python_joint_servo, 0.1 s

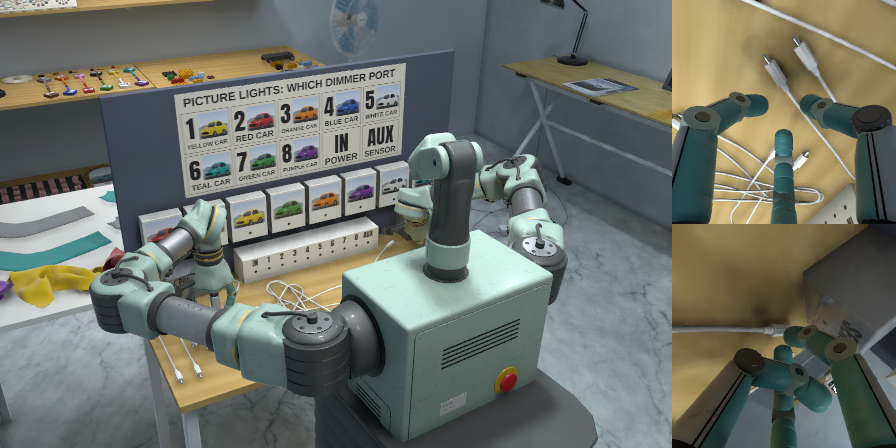R joints 96 46 -121 85 -153 85 -96, 632 -461 27, 39 -54 -74, 44 -60 67, 17, tips 0 27 98, 7 4 147, -13 6 147. L joints 86 37 -86 93 -130 112 67, 533 195 57, 0 0 -100, 68 73 0, 32, tips 0 25 146, 21 -12 146, -21 -12 147. Torso joints 284. Base. Camera -626 583 924, 76 -45 -47, -51 -86 0
right.servo_j([1.676, 0.795, -2.106, 1.483, -2.662, 1.482, -1.678])
right.gripper.move(0.017)
right.move_thumb(0.000, 0.027, 0.098)
right.move_index(0.007, 0.004, 0.147)
right.move_middle(-0.013, 0.006, 0.147)
left.servo_j([1.494, 0.639, -1.493, 1.630, -2.275, 1.962, 1.164])
left.gripper.move(0.032)
left.move_thumb(0.000, 0.025, 0.146)
left.move_index(0.021, -0.012, 0.146)
left.move_middle(-0.021, -0.012, 0.147)
torso.move(0.284)
base.move(0.000, 0.000, 0.000)

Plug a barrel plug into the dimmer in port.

right.gripper.move(0.024)
right.move_thumb(0.000, 0.028, 0.099)
right.move_index(0.011, 0.006, 0.147)
right.move_middle(-0.017, 0.009, 0.147)
left.gripper.move(0.033)
left.move_thumb(0.000, 0.024, 0.147)
left.move_middle(-0.021, -0.013, 0.147)
